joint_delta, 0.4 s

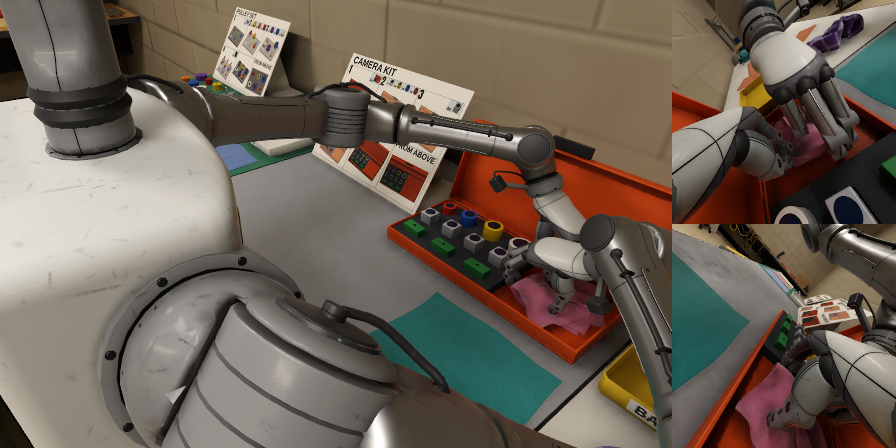R joints 48 40 -44 98 88 -60 -46, 649 -58 33, 16 21 -96, -7 98 21, 66, tips 12 8 134, 25 90 135, 7 90 135, -11 44 71. L joints 74 25 -67 67 99 -57 -39, 725 -39 34, 0 0 -100, -6 100 0, 0, tips 18 -48 133, 29 -59 137, 5 -38 127, -11 -47 60. Torso joints 622. Base. Camera 32 -382 585, 45 70 -56, 84 -54 0

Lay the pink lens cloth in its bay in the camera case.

R505508502513499494510498t500502500i500500500m500500500r500500500 L500500500501500500501501t504466480i490526488m500503498r500500500 B500500500
